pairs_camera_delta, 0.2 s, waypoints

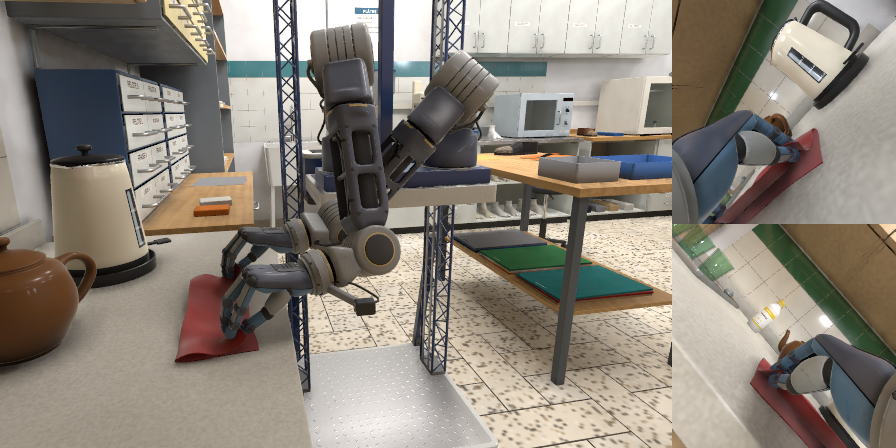R -130 136 555, -59 80 -8, -69 -55 -47, 0, tips 11 33 105, 18 43 106, 3 43 106, -10 40 102. L -187 81 765, -62 78 -3, 70 58 42, 0, tips 12 -35 106, 18 -43 106, 3 -44 106, -10 -40 102. Camera 293, -2 -97 -25

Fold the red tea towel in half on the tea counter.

R: position x=+3 y=-2 z=+0 grip=+8 thumb thumb_x=+2 thumb_y=-3 thumb_z=+0 index index_x=+0 index_y=+6 index_z=+0 middle middle_x=+0 middle_y=+6 middle_z=+0 ring ring_x=+0 ring_y=+9 ring_z=+0 | L: position x=+2 y=-1 z=+1 grip=+5 thumb thumb_x=+0 thumb_y=+3 thumb_z=-1 index index_x=-1 index_y=-4 index_z=+0 middle middle_x=+0 middle_y=-3 middle_z=-1 ring ring_x=+0 ring_y=-7 ring_z=+0
